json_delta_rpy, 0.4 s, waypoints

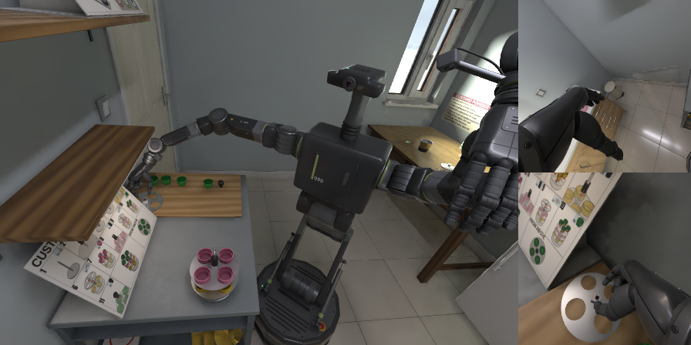R 391 -712 68, 11 26 -96, 92 -40 0, 21, tips 15 22 124, 15 72 125, 6 43 74, -10 41 66, -22 39 60. L 420 244 580, 0 0 -100, -100 0 0, 96, tips 15 12 123, 21 -106 124, 4 -106 125, -13 -107 122, -28 -104 102. Base. Camera 823 132 783, -72 -42 -56, -55 83 9

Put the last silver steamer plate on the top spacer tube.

{"right": {"position": {"x": 1.2, "y": 0.8, "z": -31.1}, "rotation": {"roll": -0.4, "pitch": 0.5, "yaw": -0.1}, "thumb": {"thumb_x": 0.0, "thumb_y": 2.0, "thumb_z": 0.0}, "index": {"index_x": -0.1, "index_y": -1.2, "index_z": 0.0}, "middle": {"middle_x": -0.1, "middle_y": 0.2, "middle_z": 0.3}, "ring": {"ring_x": -0.1, "ring_y": 0.1, "ring_z": -0.8}, "little": {"little_x": 0.2, "little_y": 0.0, "little_z": 0.1}}, "left": {"position": {"x": 0.1, "y": -0.2, "z": 0.0}}, "base": {"forward": 0.2, "left": 0.1, "turn_left": 0.0}}
